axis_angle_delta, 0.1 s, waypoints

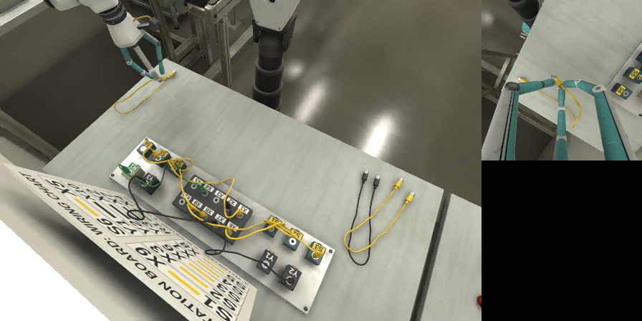R 374 -250 144, -13 11 -99, 99 -7 -13, 14, tips 0 -22 199, 9 4 201, -7 4 200. Base. Camera 772 259 688, -40 -22 -89, -45 89 -2

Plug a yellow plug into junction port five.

position: 5.4 8.3 0.8; rotation: -0.02 -0.99 0.16 19.1; gripper: 0.0; thumb: 0.0 0.1 0.0; index: -0.9 -0.2 -0.3; middle: 0.9 -0.1 -0.3
base: 0.0 0.1 0.0
